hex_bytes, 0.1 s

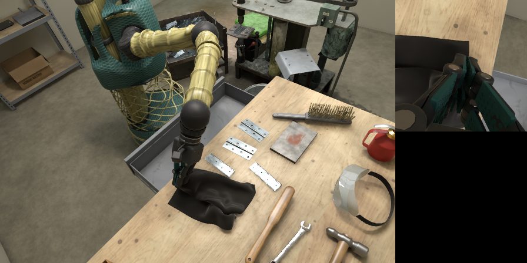R -146 709 383, -32 86 -40, -74 4 67, 2. Camera 1673, -10 77 63, 99 13 0

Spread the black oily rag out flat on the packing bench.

80C8048117EF7EE800F4C
